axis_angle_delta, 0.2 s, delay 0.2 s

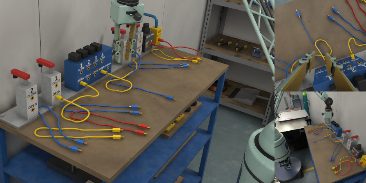R 779 -150 153, 2 0 -100, 48 88 1, 38. Base. Camera -28 1145 823, 42 -77 -48, -85 -52 9

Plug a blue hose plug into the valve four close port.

position: -6.1 -1.1 -1.0; rotation: 0.01 0.03 -1.00 39.8; gripper: 5.0
base: 0.0 0.0 0.0
